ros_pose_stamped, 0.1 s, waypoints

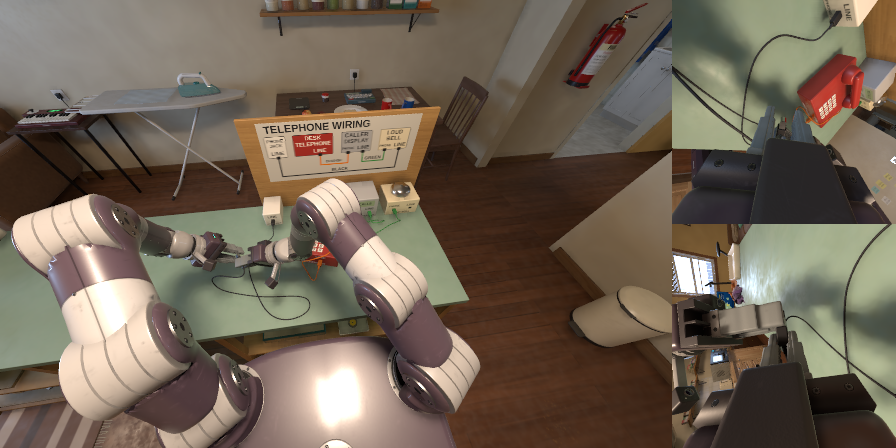R 422 235 148, 16 87 -47, 28 -50 -82, 14. L 453 257 153, 28 -50 -82, 41 -71 57, 27. Base. Camera 19 -8 775, 64 -9 -76, -14 -99 0
right_pose: {position: {x: 0.4221, y: 0.2350, z: 0.1484}, orientation: {x: -0.853, y: -0.083, z: -0.141, w: 0.495}}
right_gripper: {position: 0.0138}
left_pose: {position: {x: 0.4530, y: 0.2573, z: 0.1525}, orientation: {x: 0.921, y: 0.249, z: 0.076, w: 0.291}}
left_gripper: {position: 0.0268}
base: {forward: 0.0000, left: 0.0000, turn_left: 0.000}

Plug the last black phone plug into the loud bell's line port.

right_pose: {position: {x: 0.4215, y: 0.2351, z: 0.1478}, orientation: {x: -0.853, y: -0.084, z: -0.146, w: 0.493}}
right_gripper: {position: 0.0000}
left_pose: {position: {x: 0.4533, y: 0.2574, z: 0.1521}, orientation: {x: 0.921, y: 0.250, z: 0.077, w: 0.290}}
left_gripper: {position: 0.0218}
base: {forward: 0.0000, left: -0.0004, turn_left: 0.000}
